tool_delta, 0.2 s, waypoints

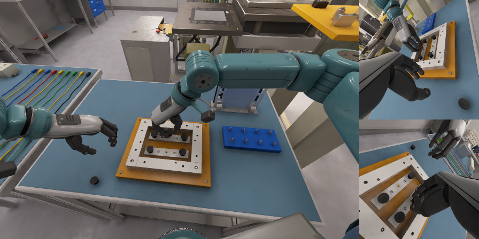R -29 384 272, 14 99 5, -99 14 -5, 12, tips 15 33 124, 24 60 125, 7 61 126. L -213 356 206, 4 100 4, -83 5 -56, 36, tips 15 -21 124, 24 -72 126, 6 -72 125. Base. Head -14 50. Camera 445, 0 77 64, 100 0 0

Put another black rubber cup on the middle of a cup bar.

R502504504500500499488t500504499i500498499m500498499 L500500500t500500500i500499500m500501500 B500500500
